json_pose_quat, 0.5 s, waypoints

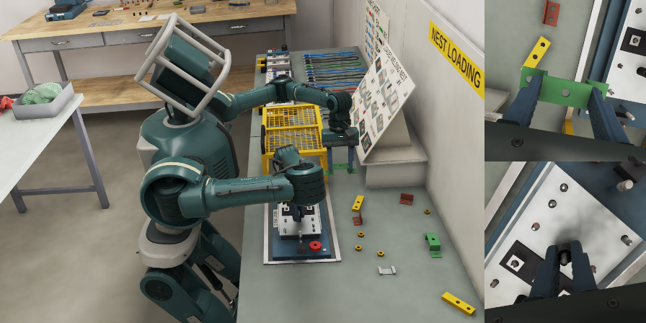R 327 40 59, 12 -8 -99, -58 -82 -1, 14. L 462 175 152, 1 -17 -99, -100 -6 0, 52. Base. Camera 381 -1114 986, -15 84 -52, 99 11 -11
{"right": {"position": [0.327, 0.040, 0.059], "rotation": [0.019, 0.950, -0.302, 0.070], "gripper": 0.014}, "left": {"position": [0.462, 0.175, 0.152], "rotation": [0.060, 0.724, -0.684, 0.062], "gripper": 0.052}, "base": [0.000, 0.000, 0.000]}

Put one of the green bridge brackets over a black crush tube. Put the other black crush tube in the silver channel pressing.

{"right": {"position": [0.326, 0.040, 0.058], "gripper": 0.026}, "left": {"position": [0.462, 0.175, 0.153], "gripper": 0.042}}
